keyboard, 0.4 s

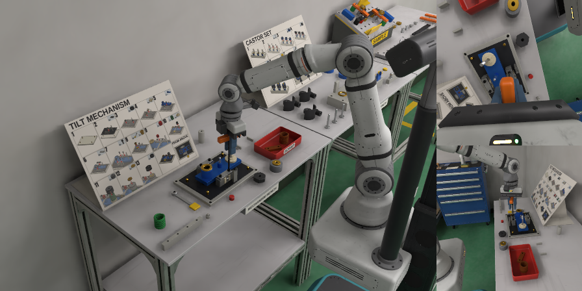R 38 941 1343, 0 100 0, 52 0 -85, 17. Camera 1081, 0 57 82, 100 0 0

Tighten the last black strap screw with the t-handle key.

> a3 w1 q51 x17
